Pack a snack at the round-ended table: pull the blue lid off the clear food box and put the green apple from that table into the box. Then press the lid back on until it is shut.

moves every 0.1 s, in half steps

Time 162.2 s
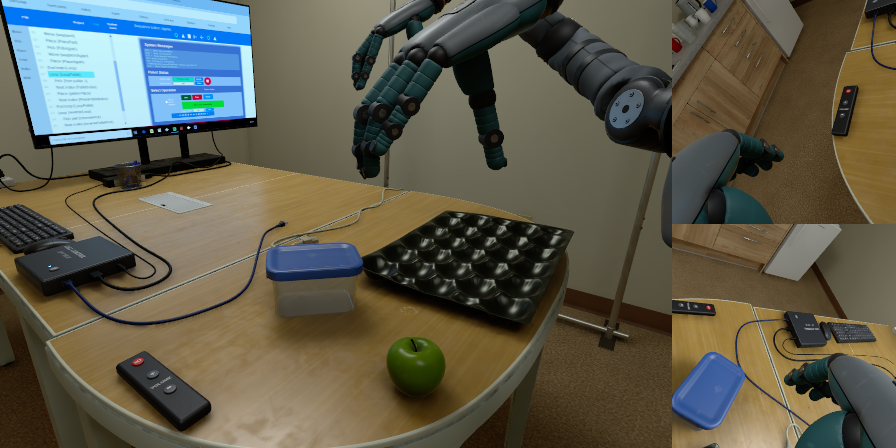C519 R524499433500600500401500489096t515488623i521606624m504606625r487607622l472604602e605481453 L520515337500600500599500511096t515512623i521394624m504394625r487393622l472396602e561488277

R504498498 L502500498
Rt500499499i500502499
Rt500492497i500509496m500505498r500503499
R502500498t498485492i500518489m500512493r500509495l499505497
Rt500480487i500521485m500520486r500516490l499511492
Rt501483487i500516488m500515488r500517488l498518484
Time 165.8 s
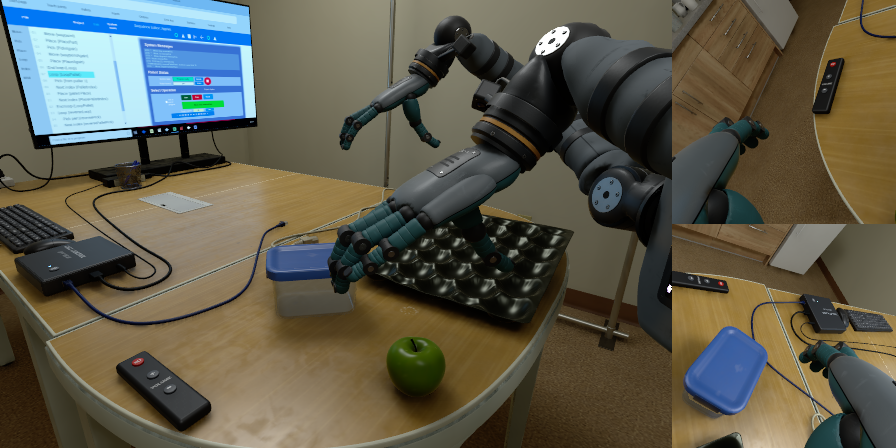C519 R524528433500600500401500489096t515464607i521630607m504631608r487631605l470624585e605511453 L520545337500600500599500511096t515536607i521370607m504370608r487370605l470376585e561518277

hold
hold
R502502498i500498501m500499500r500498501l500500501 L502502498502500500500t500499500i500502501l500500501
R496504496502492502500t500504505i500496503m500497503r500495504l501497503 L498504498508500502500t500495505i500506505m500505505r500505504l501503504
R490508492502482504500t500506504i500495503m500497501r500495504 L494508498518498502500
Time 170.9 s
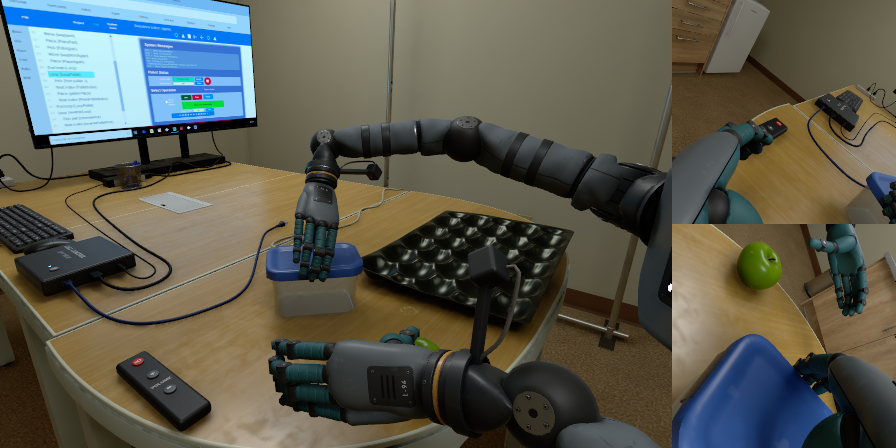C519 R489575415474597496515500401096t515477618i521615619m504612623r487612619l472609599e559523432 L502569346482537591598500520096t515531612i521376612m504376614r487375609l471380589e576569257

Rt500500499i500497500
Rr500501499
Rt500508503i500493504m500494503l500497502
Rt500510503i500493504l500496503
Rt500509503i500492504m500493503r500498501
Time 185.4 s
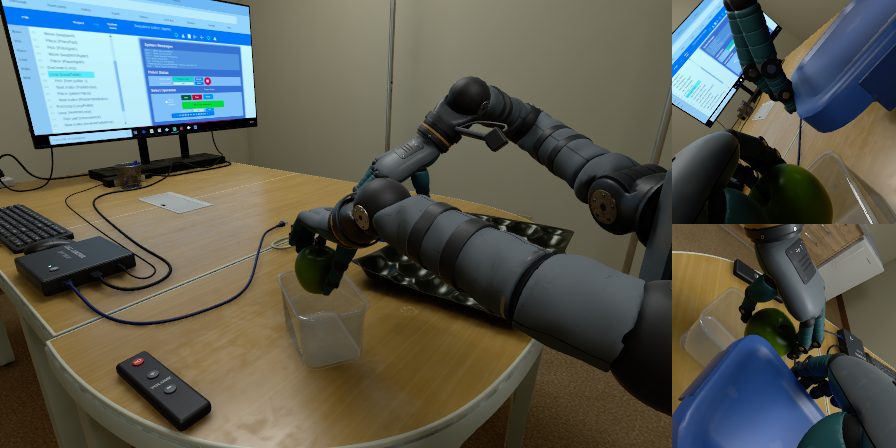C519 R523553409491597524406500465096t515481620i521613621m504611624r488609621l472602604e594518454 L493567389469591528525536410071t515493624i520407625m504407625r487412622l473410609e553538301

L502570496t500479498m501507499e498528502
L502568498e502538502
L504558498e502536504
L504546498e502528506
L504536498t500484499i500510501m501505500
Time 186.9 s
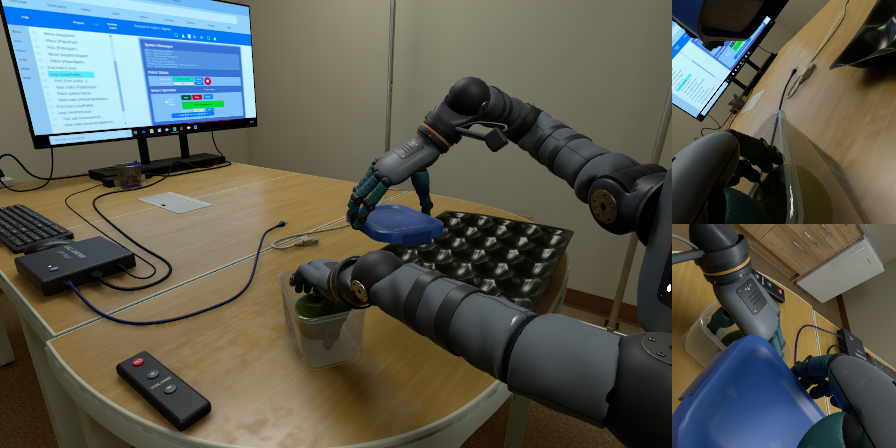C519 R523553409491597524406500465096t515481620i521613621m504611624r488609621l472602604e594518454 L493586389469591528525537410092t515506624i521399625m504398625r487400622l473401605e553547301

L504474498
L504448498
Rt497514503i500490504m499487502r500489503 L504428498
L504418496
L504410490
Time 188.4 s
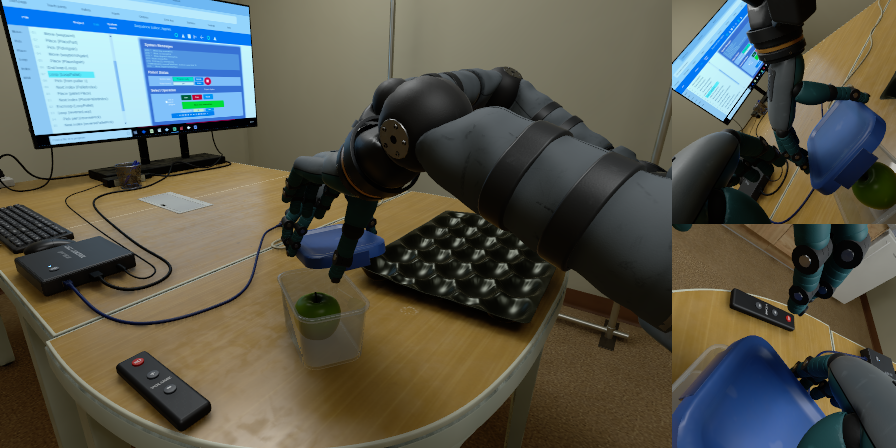C519 R496556391502598518407508464096t515481620i521614621m503611624r487609622l472602604e572503434 L496541357469591528525537410090t515506624i521401625m504400625r487400622l473401605e558527276

R461522475496500498500 L505482470
R474526483t494514503m501487502r502489502 L504490482
R488528490
R498518496
hold
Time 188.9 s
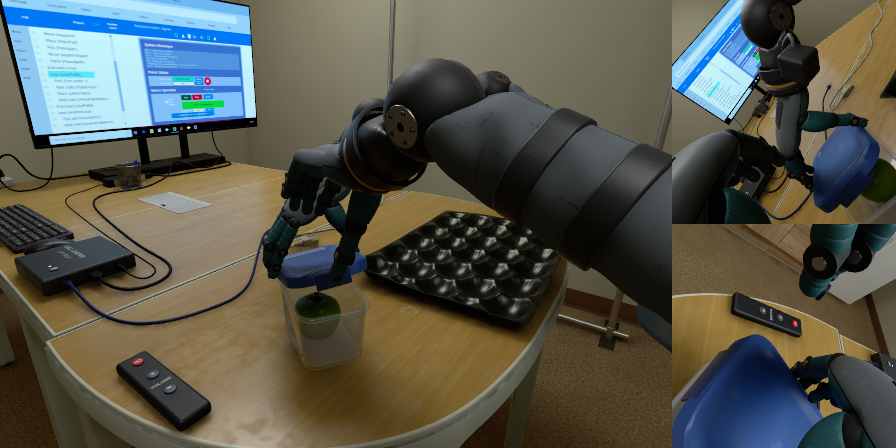C519 R491563388502599517407509464096t512481620i521614621m505611625r488603622l472602604e566504429 L497539354469591528525537410090t515506624i521401625m504400625r487400622l473401605e559526274

R502498500500500500500t497514503m499486502r500498501
hold
Rt499514503
R504500498
R506500496508500504500
R506498496516500506500t500513503
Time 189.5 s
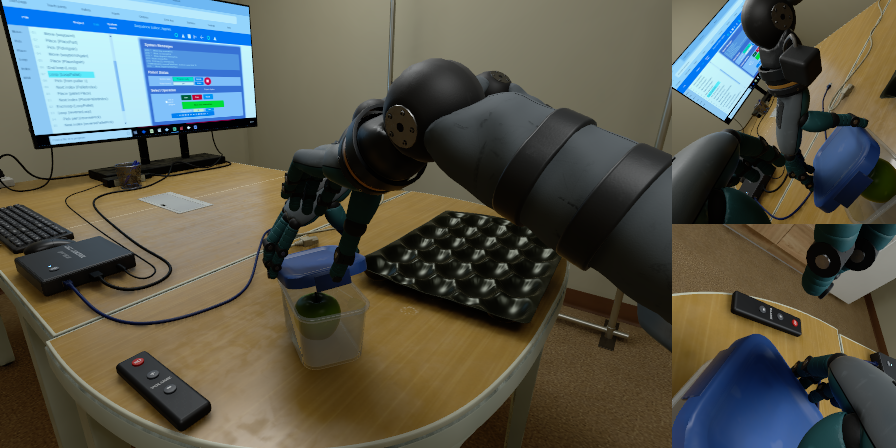C519 R491563388502598519407508464096t513482620i521614620m505612625r487604623l472602604e566504428 L496539354469591528525536410090t515506624i521401625m504400625r487400622l473401605e559526274

R506498494516500506500e492494484 L504498498
R504500496514500506500
R504510498e490510496
R504518498e488518504
R502522500
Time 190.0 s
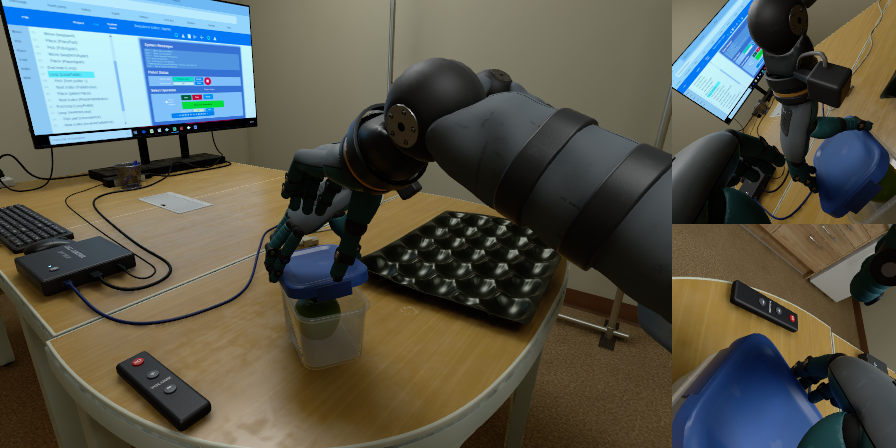C519 R491565387498596528407508465096t515482620i521614620m504611625r487604623l472602604e565504427 L497539354469591528525537410090t515506624i521401625m504400625r487400622l473401605e559526274

R502520498
R504518498
R504512498t499512502m498485501r500499500
R504506494
R506504488502500500500
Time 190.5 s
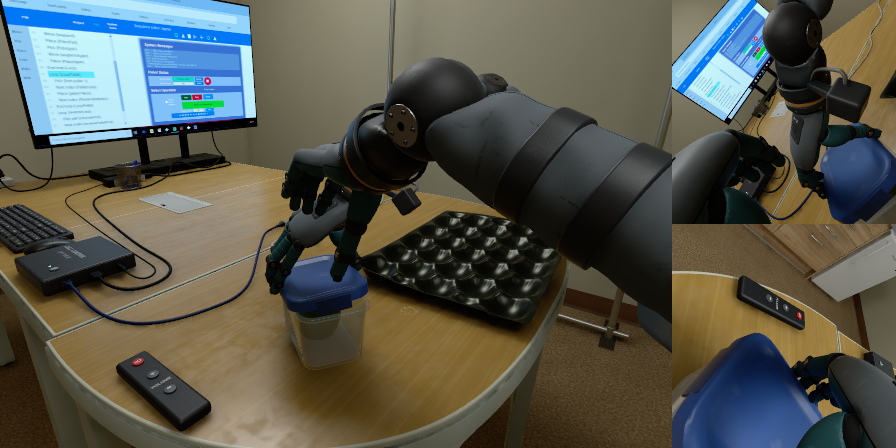C519 R492569387498596528407508465096t516482620i521615620m504611624r487604622l472602604e564505427 L497539354469591528525536410090t515506624i521401625m504400625r487400622l473401605e559526274

R506506488508500502500t497513502i501488504r501498501
R504508490512500504500e486504486
R504508492514498506500e486510490
R506508494512498506500m500483502e488508490
R510506498508500502500e494504496
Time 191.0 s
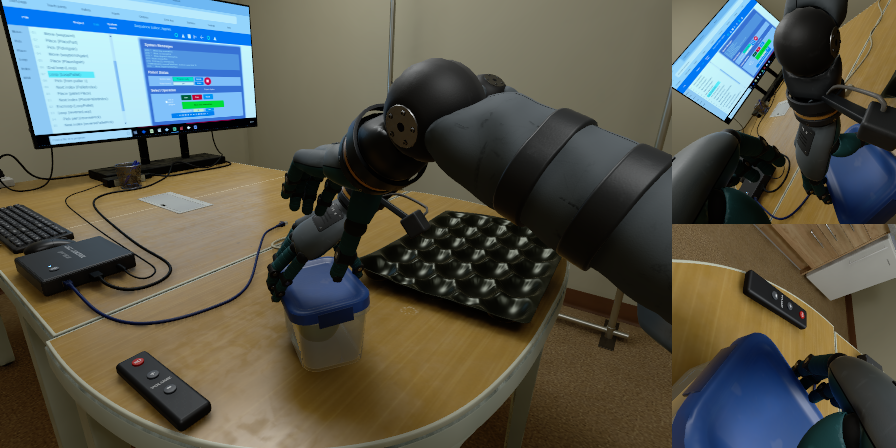C519 R492571385493592537407508465096t515483620i521614620m504612624r487604623l472602604e562506425 L497539354469591528525536410090t515506624i521401625m504400625r487400622l473401605e559526274

R514502502
R512502502498500506500
R508504502496500512500
R506506502496500510500
R504508500496500508500
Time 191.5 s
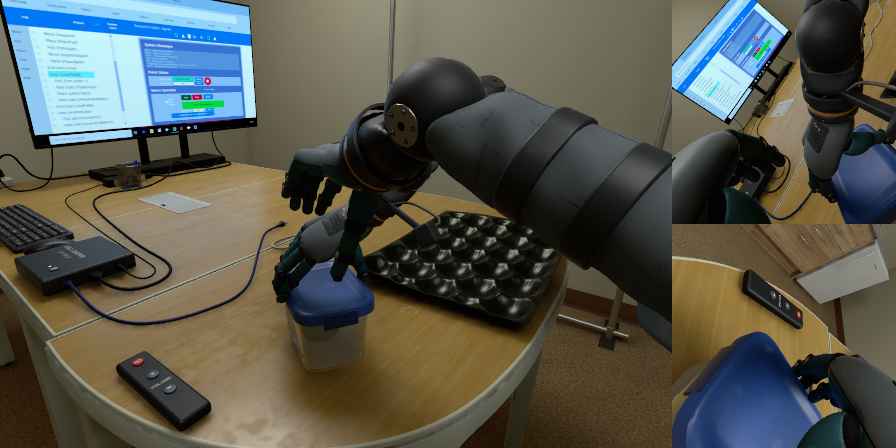C519 R494573386488592537406502465096t515483620i521614620m504612624r488604623l472602604e563506427 L497539354469591528525537410090t515506624i521401625m504400625r487400622l473401605e559526274

R504510498
R504512500t496513502i501487505
R502516500
R502520500
R502520500
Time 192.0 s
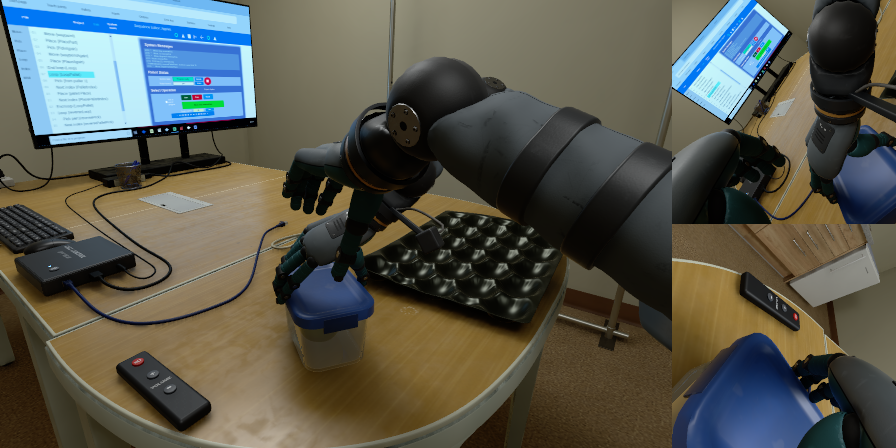C519 R494574386485592535406498465096t514483620i521614620m504612624r487605623l472602604e563507428 L497539354469591528525537410090t515506624i521401625m504400625r487400622l473401605e559526274

R502520502
R502520502500500496500
Rt500513503r502498500
Rt503520505i500481506m500490501r501499500
hold
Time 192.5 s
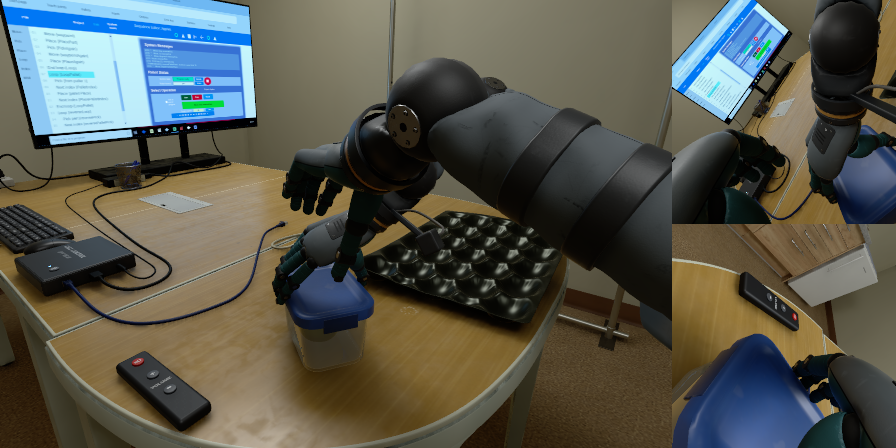C519 R494574386484592536406498465096t513482620i521614620m504611624r487604622l472602604e563507428 L497539354469591528525537410090t515506624i521401625m504400625r487400622l473401605e559527274

R504516502r501497500
R506500502500498496500
R506482502500494496500
R504478510500486498500
R504478520500476502500t498520504m500489501r500499500
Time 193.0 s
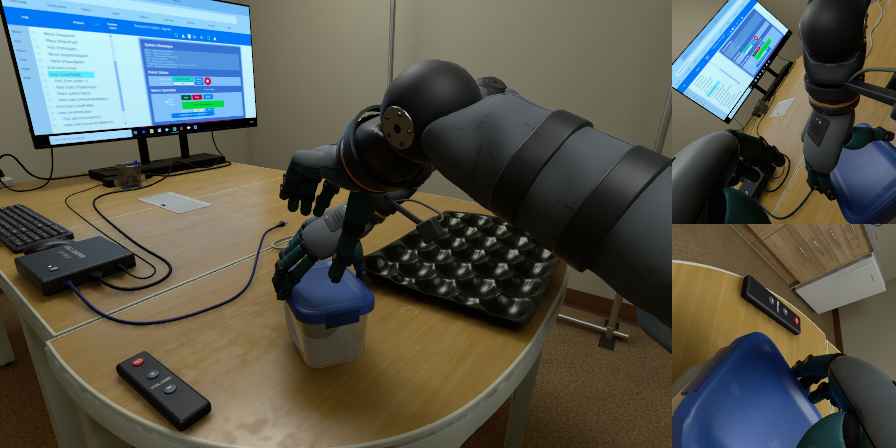C519 R494571387484592534409500458096t517482621i521613620m504612624r487603622l472602604e565507430 L496539354469591528525537410090t515506624i521401625m504400625r487400622l473401605e559526274

R503486530500468502500t496520504
R501492534500464500500
R499492534500464500500t495520504r500501500 L502500498
R499494534500462500500
R499494534500462502500
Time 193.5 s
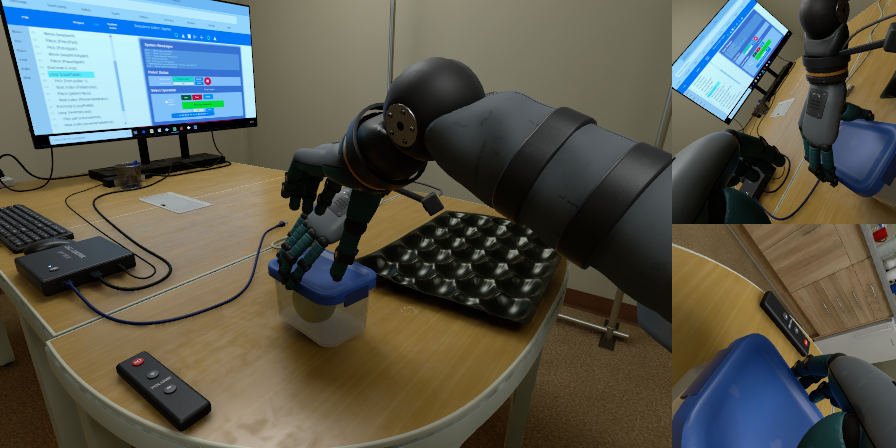C519 R493570397473593526429499430096t514482620i521613620m505612624r487604621l472602604e573513442 L497539354469591528525537410090t515506624i521401625m504400625r487400622l473401605e559526274

R499496534502462502500r501498501
R499496536502462500500
R499498536502462500500
R499496536500462502500t497519504r500497501
R501496534500462500500
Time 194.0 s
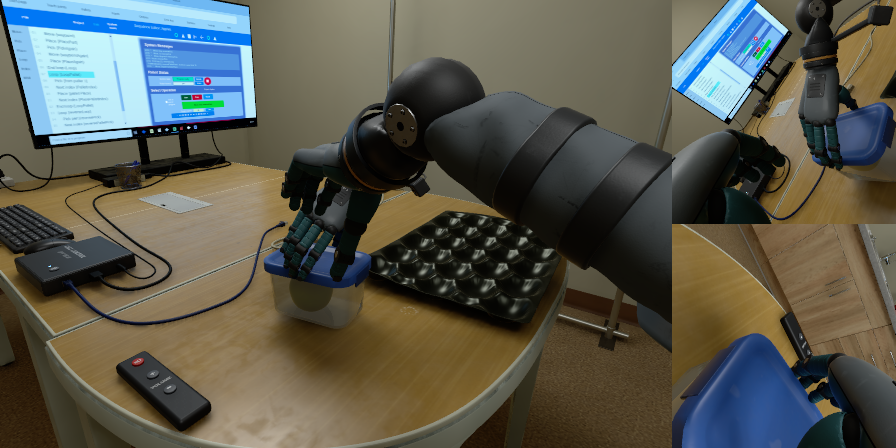C519 R492570407465593515458499409096t514482621i521613620m505612624r488603622l472602604e577522448 L497539354469591528525537410090t515506624i521401625m504400625r487400622l473401605e559526274

R501498532502466500500e490506496
R499498528502470500500e488498492
R500496522502474502500e484500492
R502500518500478502500
R502508512500484500500
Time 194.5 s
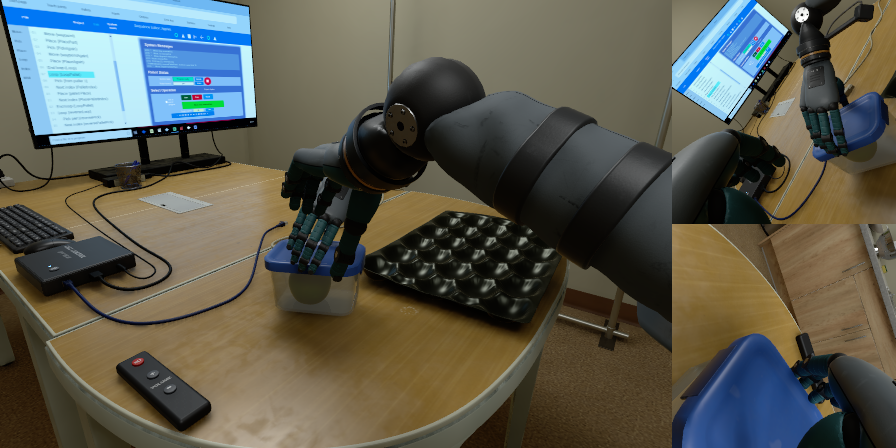C519 R491571414462592506482499402096t514482621i521613620m505612624r487603622l472602604e575524447 L497539354469591528525537410090t515506624i521401625m504400625r487400622l473401605e559526274

R502518508502490500500t499515504i500487505m500491502r500499500
R502514502t499505502i500496502m500497501l500501500
R502504500t500499500i500501500m500501500r500501500
Rt500499499i500501499m500501499r500502500
Rt500500499i500502498m500502498r500503500l500502499
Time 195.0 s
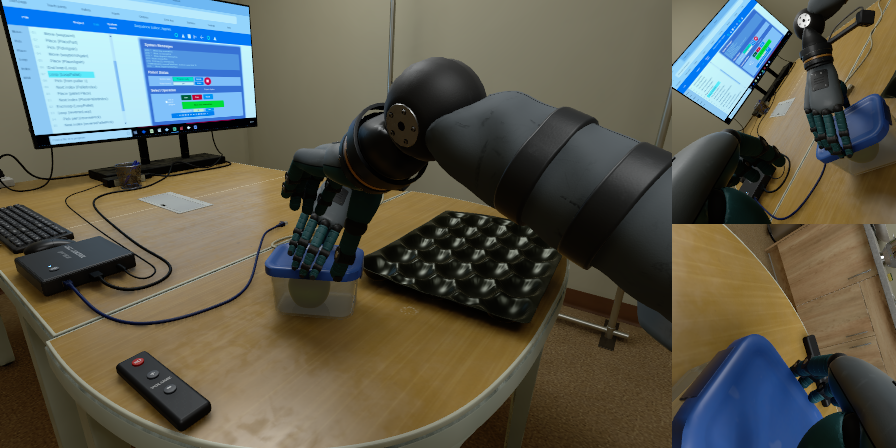C519 R491573415462592505485500401096t514479619i522615620m505613623r487604622l472603603e574525447 L497539354469591528525537410090t515506624i521401625m504400625r487400622l473401605e559526274

Rt500498498i500502498m500503497r500503499l500502499
Rt500495497i500505496m500506496r500509496l500506496
Rt501492495i499509493m499509493r500519488l500511491
Rt503491494i499509493m499510492r501516490l499515488
Rt500494495i499505496m499506494r501508494
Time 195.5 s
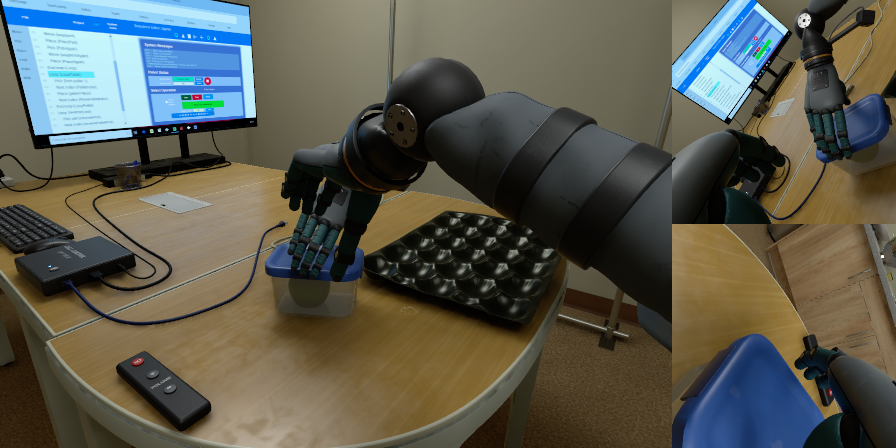C519 R491573415462592506485500401096t516470613i521625612m504624614r488622612l472615594e574525447 L497539354469591528525537410090t515506624i521401625m504400625r487400622l473401605e559526274

R504496498t500497497i500501499r500505496
R506478496l499504496
R512456496
R522438494
R532430493l500501499
